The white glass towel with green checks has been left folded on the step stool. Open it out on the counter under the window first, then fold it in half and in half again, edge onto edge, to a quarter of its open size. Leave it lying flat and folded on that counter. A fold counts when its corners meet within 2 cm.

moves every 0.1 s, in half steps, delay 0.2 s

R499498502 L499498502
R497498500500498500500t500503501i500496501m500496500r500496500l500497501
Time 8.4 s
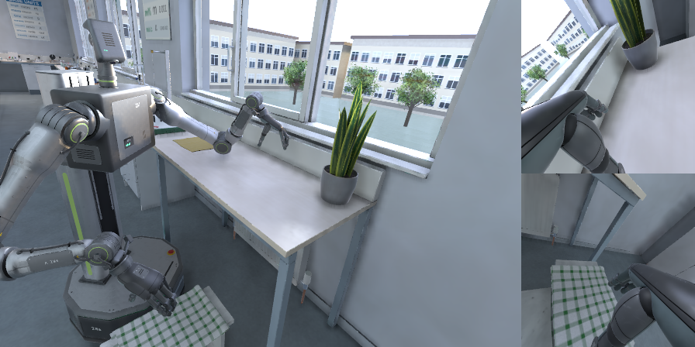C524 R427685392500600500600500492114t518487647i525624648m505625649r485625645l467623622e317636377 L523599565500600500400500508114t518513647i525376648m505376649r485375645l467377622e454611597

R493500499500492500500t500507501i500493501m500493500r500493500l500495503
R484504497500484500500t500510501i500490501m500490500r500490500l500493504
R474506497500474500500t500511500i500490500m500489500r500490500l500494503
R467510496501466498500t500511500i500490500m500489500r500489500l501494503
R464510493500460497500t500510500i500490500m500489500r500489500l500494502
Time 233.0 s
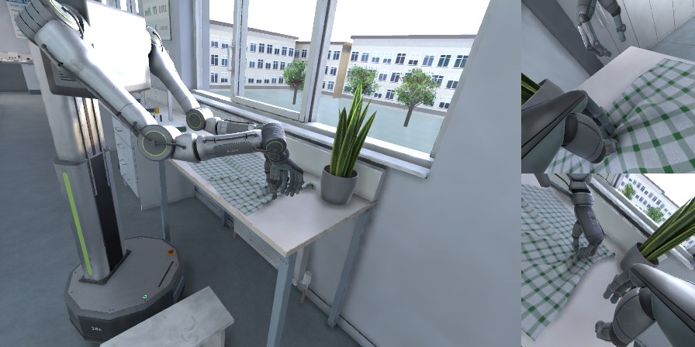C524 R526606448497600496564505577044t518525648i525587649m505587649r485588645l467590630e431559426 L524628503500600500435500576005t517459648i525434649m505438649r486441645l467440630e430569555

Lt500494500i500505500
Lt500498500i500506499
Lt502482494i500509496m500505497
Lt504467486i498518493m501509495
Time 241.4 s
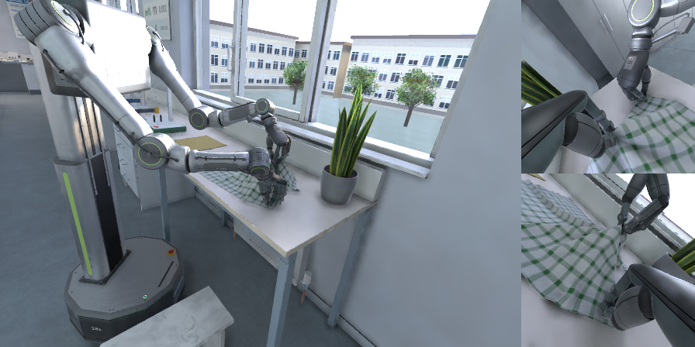C524 R517628468503600504554495584000t516553646i525560650m504558648r485557644l467560630e421571437 L523600509501600499435501576000t518452648i526439650m503444649r486443645l467440630e432569558

Ri498476489
hold
R496504499
R493504496500502500500m502490495 L500502500
R488504493500504500500 L500508500
R480504486499510502500 L500516500
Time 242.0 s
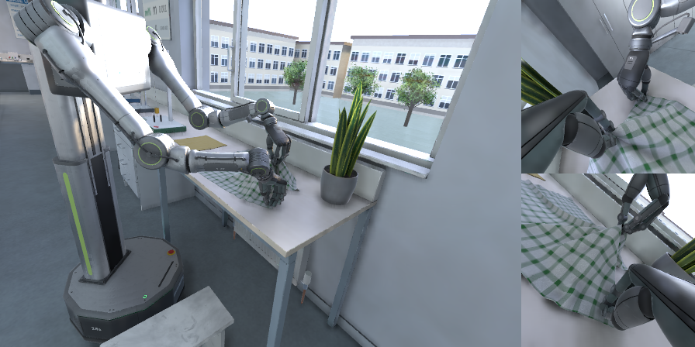C524 R517628468503600504554495584000t516553646i525560649m504558648r485557644l467560630e421571437 L523600509501600499435501576000t518452648i526439650m503444649r486443645l467440630e432569558

R473504483499514502500 L497524500
R467504477499518502500t506535481 L497532500
R464504475500520500500 L500534500
R463504472500520500500 L501536498
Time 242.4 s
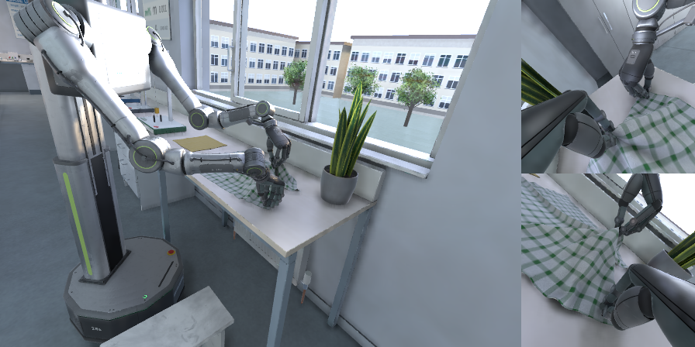C524 R515628465503600504559495581000t517553646i525560650m507558648r485557644l467560630e418573436 L524604509500600499436501576000t518452648i526439650m503444649r486443645l467440630e432569558

R463504472502520501500 L501536498
R466504475500518503500 L501538498
R470504477499516502500 L503538497
R471504481499514502500 L502538494
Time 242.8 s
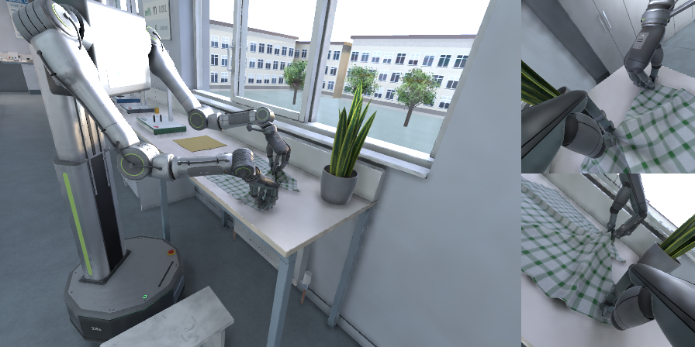C524 R509628461504600504568494573000t517553646i525560650m507558648r485557644l467560630e409579434 L524611509500600499436501576000t518452648i526439650m503444649r486443645l467440630e431569558

R473504483499512502500 L502538494
R474504481499512502500 L502538494
R474504481500512500500 L502540494
R476504482500510500500 L502538494
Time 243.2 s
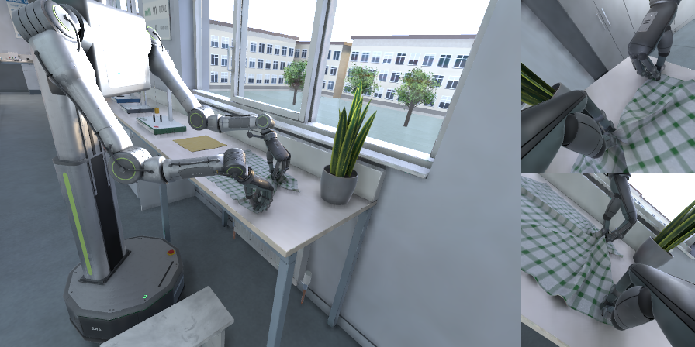C524 R505628457504600503574495567000t517553646i525560650m507558648r485557644l467560630e403583433 L525618508500600499436501576000t518452648i526439650m503444649r486443645l467440630e431569557

R477504484500510500500 L503534497
R482504487500508503500 L501524498
R486504491 L501516498
L498508499
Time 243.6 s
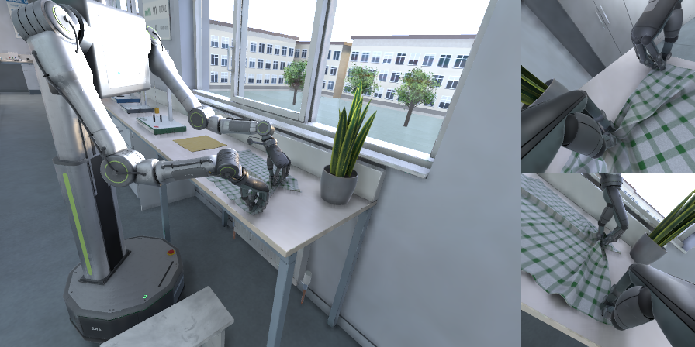C524 R502628454505600503578494562000t517553646i525560650m507558648r485557644l467560630e398585431 L526625507500600499436501576000t518452648i526439650m503444649r486443645l467440630e432568557

hold
hold
L499498502
hold
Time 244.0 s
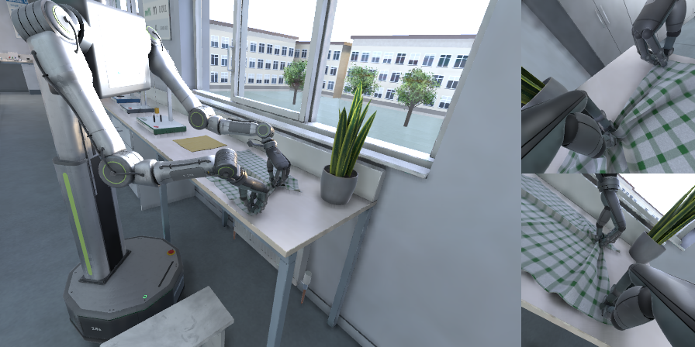C524 R501628454504600503579495561000t517553646i525560650m507558648r485557644l467560630e397586431 L526626506500600499435501576000t518452648i526439650m503444649r486443645l467440630e432568557

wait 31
Lt505462481i497523490m503509495r499499500l500499500
Lt503479490i498506497m502499498r499492501l499492501
Lt501508499i499487499m501481501r498480502l498481501
Lt501524500i500478500m500472500r499473500l500473500
Lt500529501i500477499m501476500r501480500l501480499
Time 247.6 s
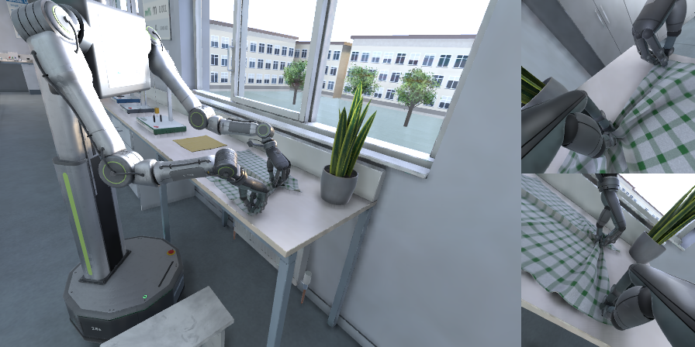C524 R501628454504600503579495561000t517553646i525560650m507558648r485557644l467560630e397586431 L526626506501600499435501576000t518451647i525436650m504441649r485439645l466436631e432568557

Lt499521502i500483500m501484500r502491498
Lt500507500i500493499m501494500r501494499l501495499
hold
Lt500499500
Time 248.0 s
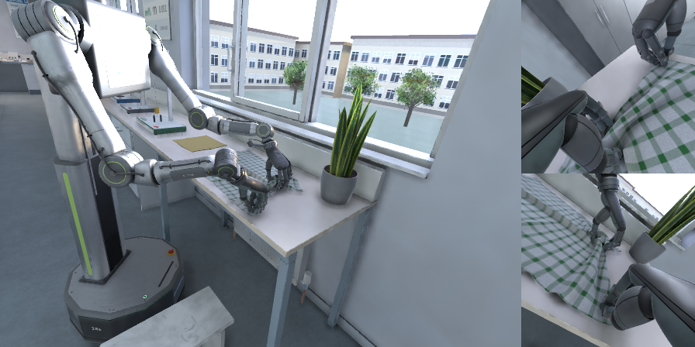C524 R501628454504600503579495561000t517553646i525560650m507558648r485557644l467560630e397586431 L526626506501600499435501576047t518477648i525413649m505413649r485416645l467412630e432568557

R494504501 Li500501500l500499500
hold
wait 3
L497490500
L497480500
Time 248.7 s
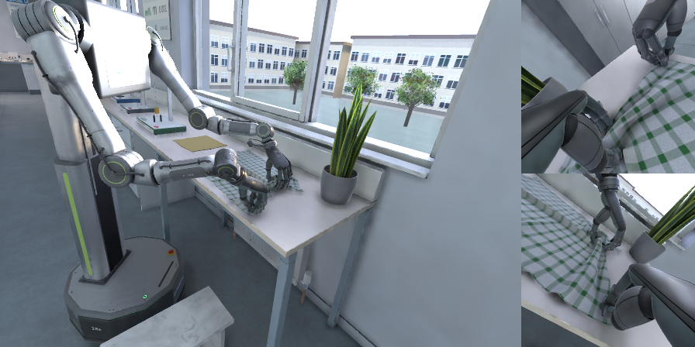C524 R501628454504600503579495561000t517553646i525560650m507558648r485557644l467560630e396586431 L526626506501600499435501576046t518477648i525413649m505412649r485412645l467410630e432568557

L497464500
L497452503
L502444504500498500500
L508444509498496499500
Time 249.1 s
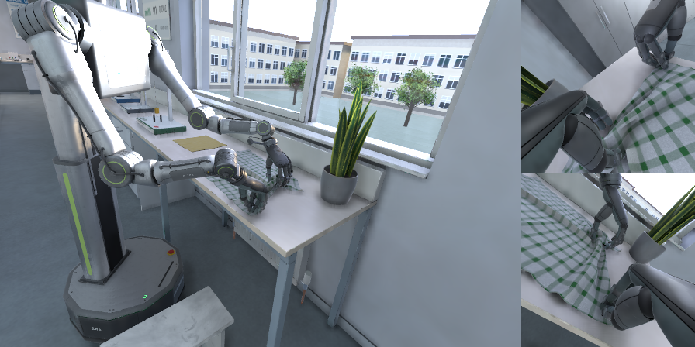C524 R501628454504600503579495561000t517553646i525560650m507558648r485557644l467560630e396586431 L526623506501600499435501576046t518477648i525413649m505412649r485412645l467410630e432568557

L520452519497494497500
L534464531495490496500
L551478542492484494500
L560486550492482491500
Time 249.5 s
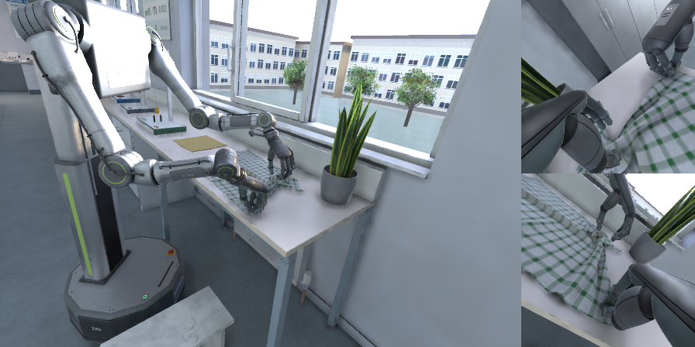C524 R501628454504600503579495561000t517553646i525560650m507558648r485557644l467560630e396586431 L528614508502600498433503575046t518477648i525413649m505412649r485412645l467410630e433568558

L566490555491480489500
L565490557491480489500
L563490555492480491500
L557492550492480491500
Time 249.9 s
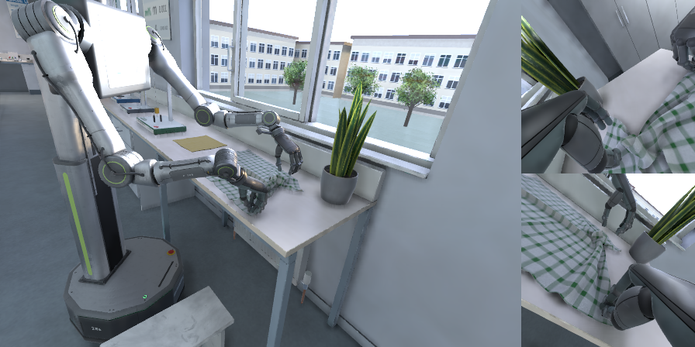C524 R501628454504600503579495561000t517553646i525560650m507558648r485557644l467560630e396586431 L539612517507600494426509567046t518477648i525413649m505412649r485412645l467410630e437565564

L545494540494484492500
L532494527495488493500
L517494514
hold
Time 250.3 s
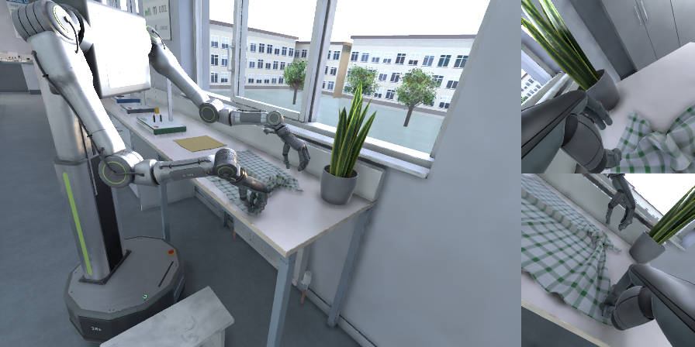C524 R501628454504600503579495561000t517553646i525560649m507558648r485557644l467560630e396586431 L550611525512599490420516557046t518477648i525413649m505412649r485412645l467410630e442561569

hold
hold
hold
hold
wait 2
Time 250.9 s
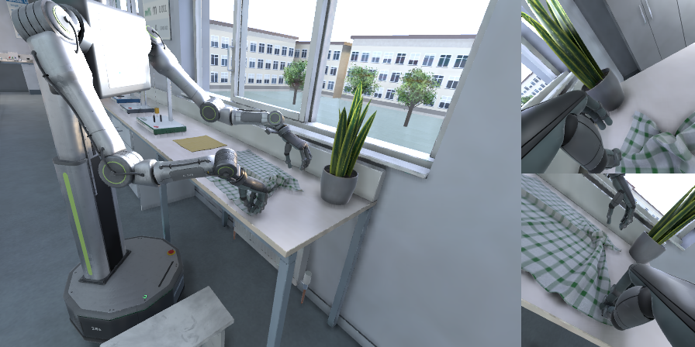C524 R501628454504600503579495561000t517553646i525560650m507558648r485557644l467560630e396586431 L551610526514599490419517556046t518477648i525413649m505412649r485412645l467410630e442560570

L496498499
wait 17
Re503506500 Le507500498
Re506512499 Le506506499
Re507518498 Le507514501
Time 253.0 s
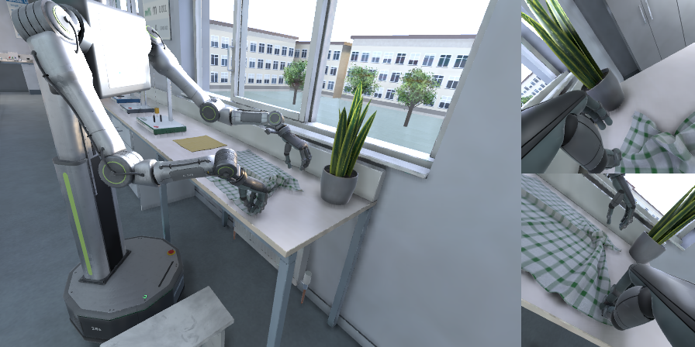C524 R501628454504600503579495561000t517553646i525560650m507558648r485557644l467560630e396586431 L551610526514599490419517556046t518477648i525413649m505412649r485412645l467410630e442560570

R496502499e508524496 Le507518501
Re509528495 L499496502e509524502
Re512532495 Le509530502
Re512538495 Le509534502
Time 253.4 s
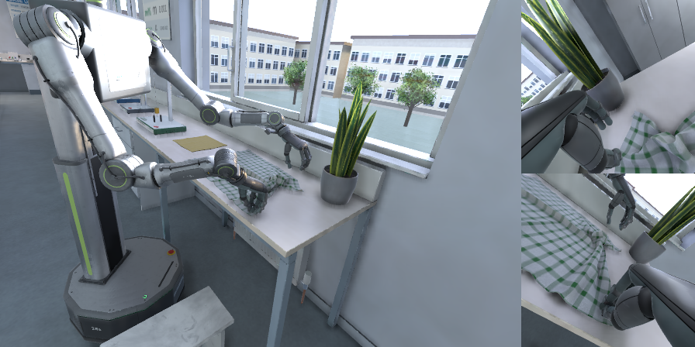C524 R501628454504600503579495561000t517553646i525560650m507558648r485557644l467560630e397589430 L551610526514599490419517556046t518477648i525413649m505412649r485412645l467410630e442564570

Re514540493 L498496499e512536502
Re516542493 Le513536500
Re516540493 Le514536502
Re518540491 Le513536503
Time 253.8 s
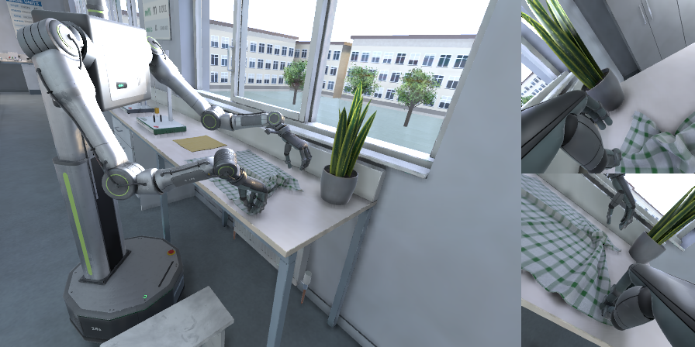C524 R501628454504600503579495561000t517553646i525560650m507558648r485557644l467560630e398596429 L551610526514598490419517556046t518477648i525413649m505412649r485412645l467410630e443571571

Re519540493 Le514536502
Re519538493 Le514534502
R497504500e519536493 L497498500e514530502
Re518532494 Le514526502
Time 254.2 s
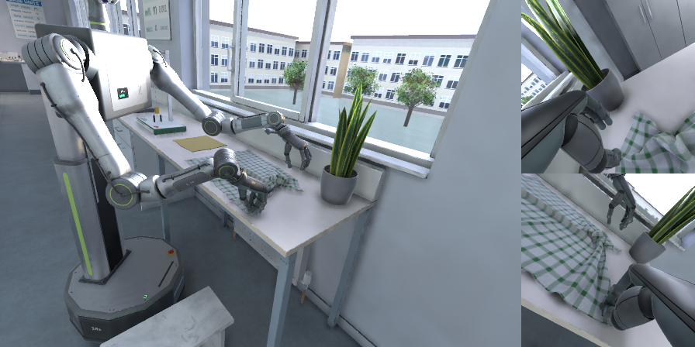C524 R500628454504600503579495561000t517553646i525560650m507558648r485557644l467560630e401603428 L551610526514599490419517556046t518477648i525413649m505412649r485412645l467410630e445578571

Re515528494 Le512522502
Re514522496 Le512518502
Re511518496 Le510512501
L498500499
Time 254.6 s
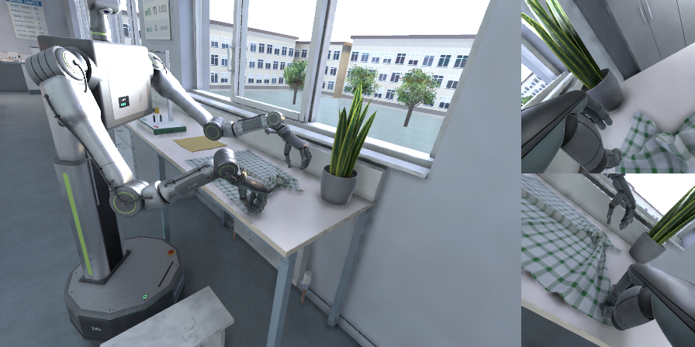C524 R501628454504600503579495561000t517553646i525560649m507558648r485557644l467560630e403609426 L551610526514599490419517556046t518477648i525413649m505412649r485412645l467410630e446584572

hold
hold
hold
L497500497500500497500t500498500i500501500m500501500r500502500l500502500
L496502489499500494500t500495500i500504500m500505500r500505500l500505500
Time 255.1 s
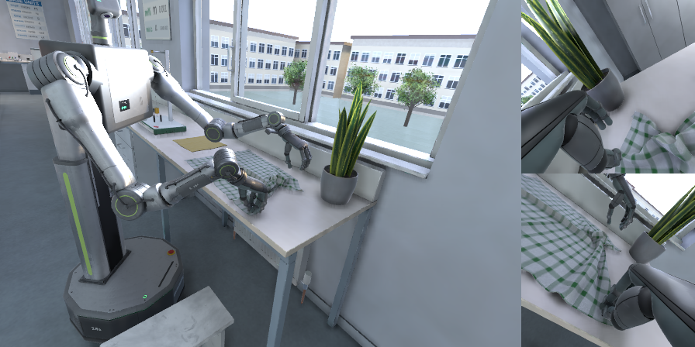C524 R501628454504600503579495561000t517553646i525560650m507558648r485557644l467560630e405612426 L551610526514599490419517556046t518477648i525413649m505412649r485412645l467410630e447586572

L497504479498500490500t500495500l500505500
L497506469497500487500t500495500i500504500m500505500r500505500l500505500
L496510461496500483500t500496500i500504500m500505500r500505500l500505500
L495512456495500481500t500496500i500504500m500505500r500505500l500505500
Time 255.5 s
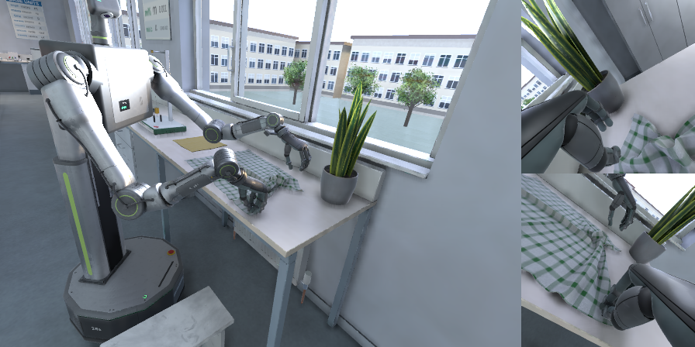C524 R501628454504600503579495561000t517553646i525560650m507558648r485557644l467560630e405612426 L551611523517598489420520556038t518472648i525416649m505417649r485416645l467414630e446588571

L496512455495498481500t500496500i500504500m500505500r500505500l500505500
L496510455497498479500t500496500i500504500m500505500r500505500l500505500
L496512455495500481500t500496500i500504500m500505500r500505500l500505500
L494514454495500481500t500496500i500504500m500505500r500505500l501505500
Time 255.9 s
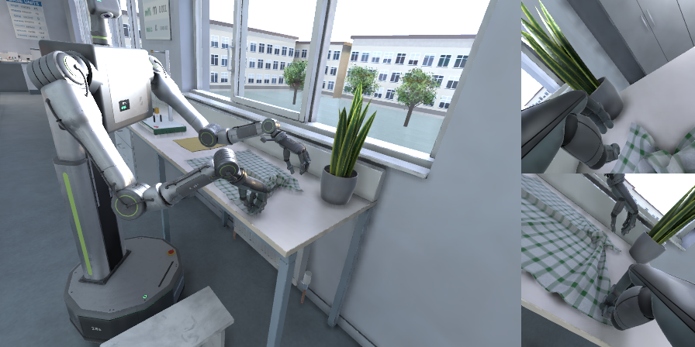C524 R501628454504600503579495561000t517553646i525560650m507558648r485557644l467560630e405612426 L552613515528595487422531555028t518468648i525421649m505423649r485422645l467420630e441592566

L497512456497500482500t500496500i500504500m500505500r500505500l501505500
L496514461496500483500t500495500i500504500m500505500r500505500l500505500
L497514469497500485500t499495500i500504500m500505500r500505500l500505500
L497516479t499495500i500504500m500505500r500505500l500505500
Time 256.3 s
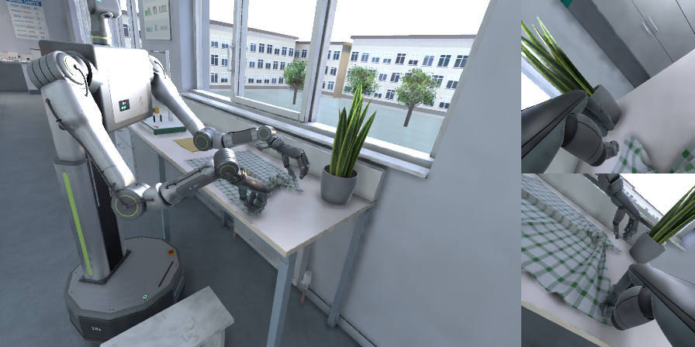C524 R501628454504600503579495561000t517553646i525560650m507558648r485557644l467560630e405612426 L552615507539591485426540554018t518463648i525426649m505429649r485429645l468427630e436596560

L498518490t500495500i500505500m500505500r500505500l500505500
L498518496500500497500t500495500i500505500m500505500r500505500l500505500
L498520499t500495500i500505500m500505500r500505500l500504500
L497520500t500495500i500505500
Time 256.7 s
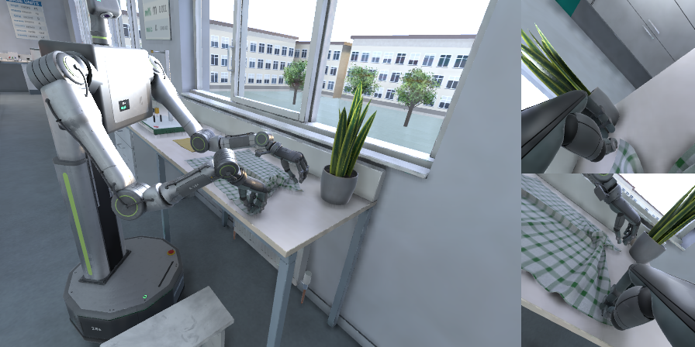C524 R501628454504600503579495561000t517553646i525560650m507558648r485557644l467560630e405612426 L552618504544589484428545553006t518457648i525431649m505435649r485435645l467433630e433598557

L499516502t500495500i500505500
L497512500t500496498i500502499m500501499
L497508500t502484494i500509497m500504498
L497506500t504470486i499516493m500508496
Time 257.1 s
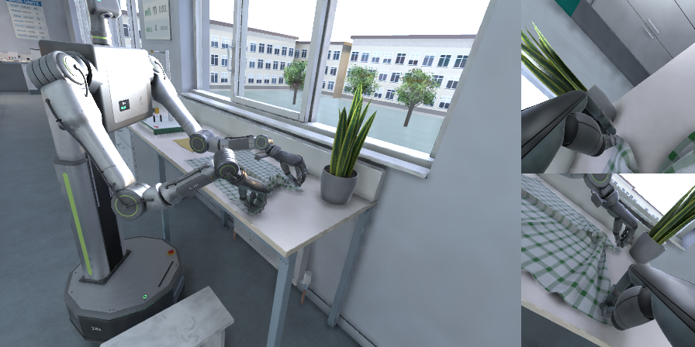C524 R501628454504600503579495561000t517553646i525560650m507558648r485557644l467560630e405612426 L552622503544588484429545553000t518451648i525437650m505439649r485439645l467436630e433599556

Lt503477491i499513495m500506497
Lt501488496i499508497m500503499
Lt501498499i499504499m501500500
Lt500501500i500501500m501499501
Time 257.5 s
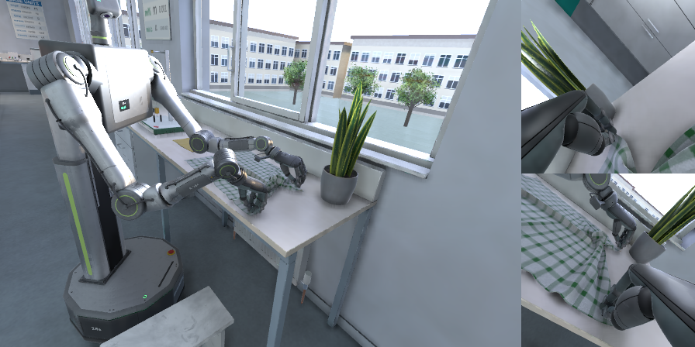C524 R501628454504600503579495561000t517553646i525560650m507558648r485557644l467560630e405612426 L552623503544588484429545553000t518447647i525437649m504441648r485439645l467436630e432599556

hold
hold
Lt500499499i500502499
L499498502
L500498503
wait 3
Lt500498500
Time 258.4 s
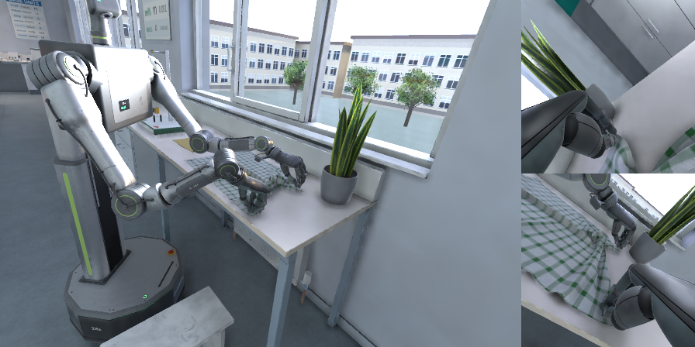C524 R501628454504600503579495561000t517553646i525560650m507558648r485557644l467560630e405612426 L552623504544588484429545553000t518450647i526437649m505440649r485439645l467436630e433599556

hold
L497502500
L497506500i499502499
L496512502
L497512503t500497500i499503499
hold
L499502502
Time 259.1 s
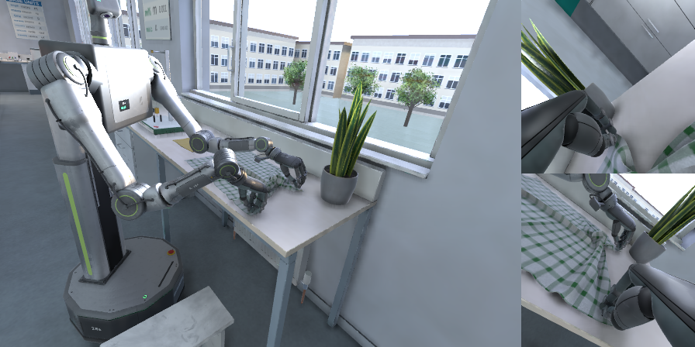C524 R501628454504600503579495561000t517553646i525560650m507558648r485557644l467560630e405612426 L552624504544588484429545553000t518449647i525437649m505440649r485439645l467436630e432599556

Lt501492497i499506498m500504499r500504500l500504500
Lt503477489i499515494m500508496
Lt505464480i498522490m501512494
Lt505464480i498522490
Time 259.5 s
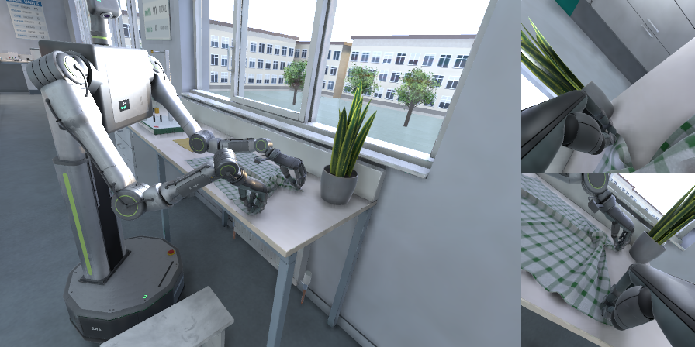C524 R501628454504600503579495561000t517553646i525560650m507558648r485557644l467560630e405612426 L552625504544588484429545553000t518448648i525436649m505440649r485439645l467437630e432599557

hold
hold
L497502500
L497504500
